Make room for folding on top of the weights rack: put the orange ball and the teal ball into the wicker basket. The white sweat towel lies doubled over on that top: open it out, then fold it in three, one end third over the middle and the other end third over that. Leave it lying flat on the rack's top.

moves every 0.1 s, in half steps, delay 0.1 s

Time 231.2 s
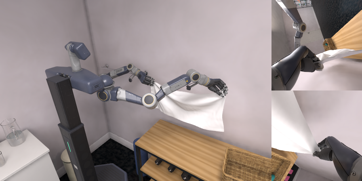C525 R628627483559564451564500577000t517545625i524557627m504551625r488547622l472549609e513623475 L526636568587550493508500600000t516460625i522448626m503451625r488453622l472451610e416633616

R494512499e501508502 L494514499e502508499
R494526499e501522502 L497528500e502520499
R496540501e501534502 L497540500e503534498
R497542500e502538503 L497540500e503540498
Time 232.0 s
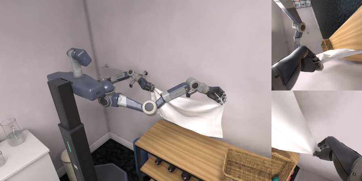C525 R628642484559564451564500577000t517545625i524557627m504551625r488547622l472549609e513637474 L526651568587550493508500600000t516460625i522448626m503451625r488453622l472451610e416646617

R494532499e504534505 L496534501e505536496
R497534500e502534503 L497534500e505536496
R497538500e504536505 L497538500e505538496
R494536499e502536506 L497536500e503538498
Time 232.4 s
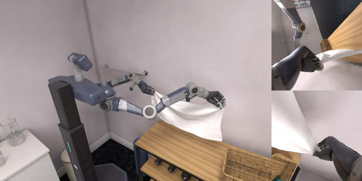C525 R628651483559564451564500577000t517545625i524557627m504551625r488547622l472549609e513645474 L526660568587550493508500600000t516460625i522448626m503451625r488453622l472451610e416655617

R496532501e502534503 L496534501e503536498
R494534499e502536503 L494536499e503538498
R496534498e504534505 L494534499e503536498
R497526500e504528505 L497526500e505530496
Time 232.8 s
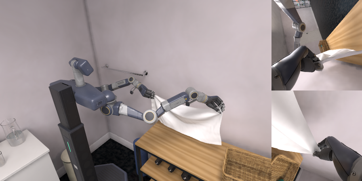C525 R628659483559564451564500577000t517545625i524557627m504551625r488547622l472549609e513653474 L526668568587550493508500600000t516460625i522448626m503451625r488453622l472451610e416663617

R496512501e505516506 L497512500e506518498
hold
hold
hold
